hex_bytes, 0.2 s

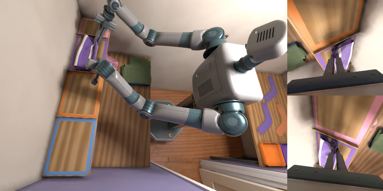R -183 783 669, -43 81 -39, 88 47 -1, 11. L -182 783 485, -39 74 55, -88 -47 1, 8. Base. Camera 1202, 16 92 35, 98 -17 0

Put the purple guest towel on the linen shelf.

7EC8207E48087FE7FFCF97FD7E67E7800800800B7F800800800
